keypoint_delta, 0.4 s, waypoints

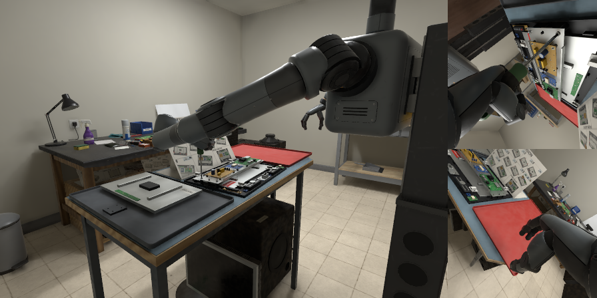R 504 186 1373, 0 100 0, -98 0 22, 63, tips 16 7 123, 27 86 125, 6 86 125, -16 86 121. L -58 198 1014, 45 19 87, -78 -38 49, 0, tips 23 -35 94, 25 -42 69, 6 -39 67, -13 -36 60. Base. Camera 370, 0 22 98, 100 1 0

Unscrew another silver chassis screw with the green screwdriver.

R500500500495500502504500500t500501500i500499500m500501500r500500500 L522503498393498518399498534t499499499i500501498m500498492r500502498
